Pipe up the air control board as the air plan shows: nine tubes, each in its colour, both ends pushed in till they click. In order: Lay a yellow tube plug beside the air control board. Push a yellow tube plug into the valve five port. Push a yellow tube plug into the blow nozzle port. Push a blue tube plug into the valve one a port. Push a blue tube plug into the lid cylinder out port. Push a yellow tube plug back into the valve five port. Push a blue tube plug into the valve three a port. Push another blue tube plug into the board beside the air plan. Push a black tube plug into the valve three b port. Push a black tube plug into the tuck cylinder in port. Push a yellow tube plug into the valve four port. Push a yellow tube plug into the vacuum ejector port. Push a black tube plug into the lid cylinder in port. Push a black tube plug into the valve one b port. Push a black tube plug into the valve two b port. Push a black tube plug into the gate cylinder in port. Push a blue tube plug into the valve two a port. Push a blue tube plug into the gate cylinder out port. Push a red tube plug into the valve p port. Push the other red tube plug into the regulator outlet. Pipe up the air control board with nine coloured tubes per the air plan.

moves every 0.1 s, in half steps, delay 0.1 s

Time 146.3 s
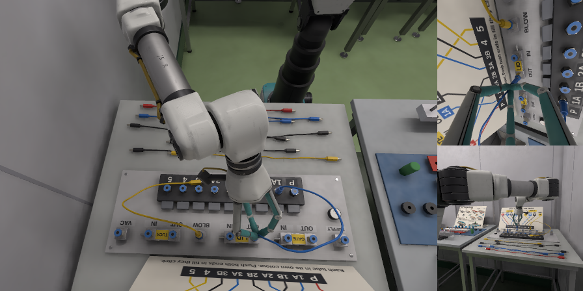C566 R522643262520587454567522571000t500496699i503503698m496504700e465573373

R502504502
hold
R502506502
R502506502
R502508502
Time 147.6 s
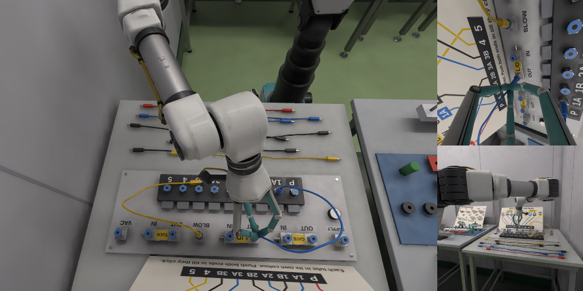C566 R522644262520586453567523570000t500496699i503503698m496503700e465574373

R500518504
hold
R502514502
R500516504
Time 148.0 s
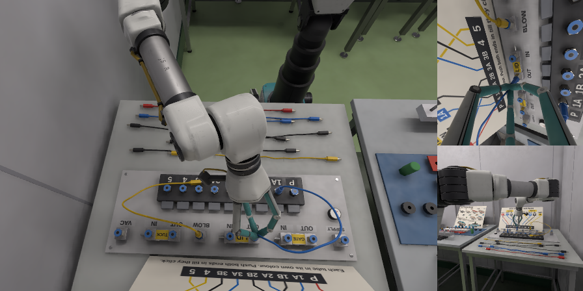C566 R522646262520586453567523570000t500495699i503503698m496503700e465575373

R500518504
R500520504
R502498502500500500500
R500498502502500500500
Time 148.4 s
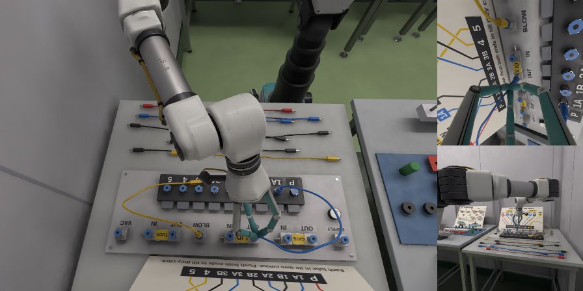C566 R522646262520586453567523570000t500495699i503502698m496503700e465575373

hold
hold
hold
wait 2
R502498504
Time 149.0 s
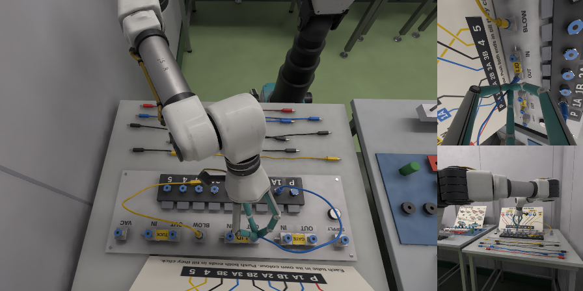C566 R522645262520586454567522571000t500495699i503503698m496503700e465575373

R502494504
R502492502
R502492502
R502490502t500528487i470482482m534479479
R502488502t500520492i479487490m525485487
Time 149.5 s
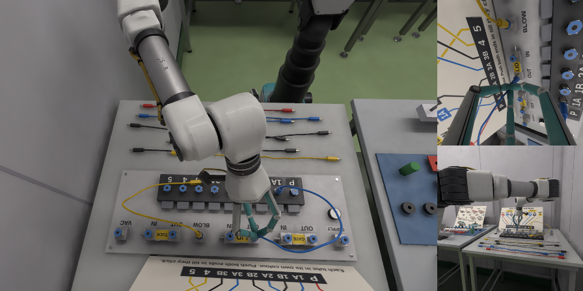C566 R522645262520586454567522571000t500495699i503503698m496503700e465574373

R502484502t500515495i486491494m518489492
R502482502t500518493i482489491m522486489
R502496502t500521491i478486488m527484486
Rt500522490i476485487m528482484
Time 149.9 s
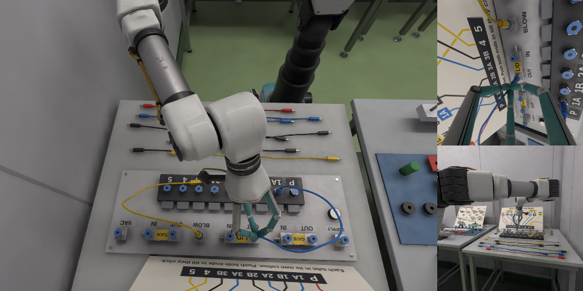C566 R522644262520587454567522571000t500496700i503503699m495504701e465574374

hold
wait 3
Rt500521491i477485488m527483485
R502498504t500511494i487491492m516489490
R502500504t500494499i504501499m498500497
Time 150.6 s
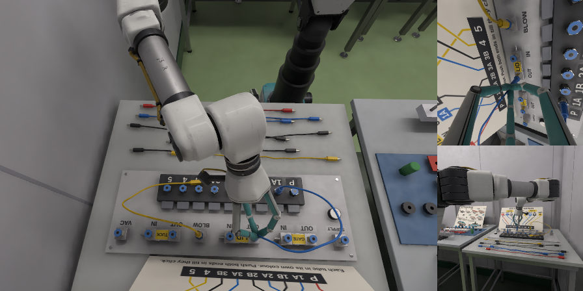C566 R522645262520586454567522571000t500496700i503503699m496504700e465574373

R501500506t500484500i515507501m487506499
R501496508t500482501i517509502m485508500
R499494512t500488501i512507502m487507501
R498492514t500497500i504502500m496502500
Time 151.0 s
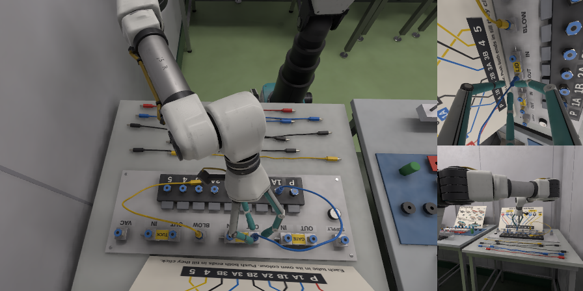C566 R522645262520586454567522570032t500477700i519511699m481511699e464574374

R498492514t500501500
R500490516
R500490516
R500488514
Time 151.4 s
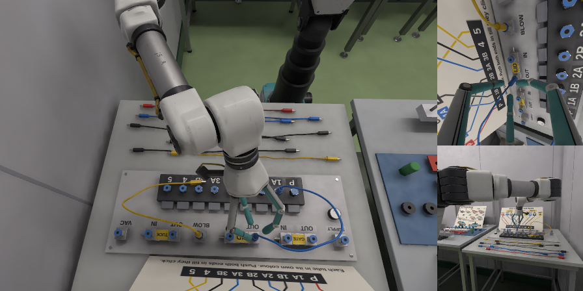C566 R521644265520586454567522570031t500478700i519511699m480511699e463574376

R498490514m501500500
R498490514
R498490516
R498488514
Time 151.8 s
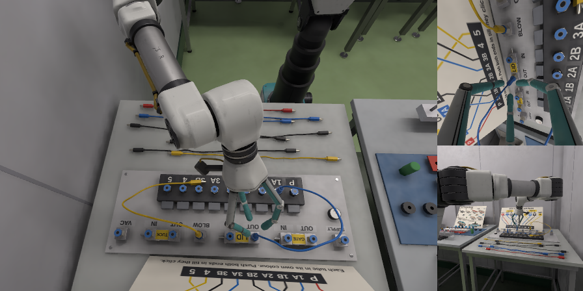C566 R521642266520586454567522570031t500478700i519511699m481511699e462574377

R498488514
R498488514
R498490514
R498490514
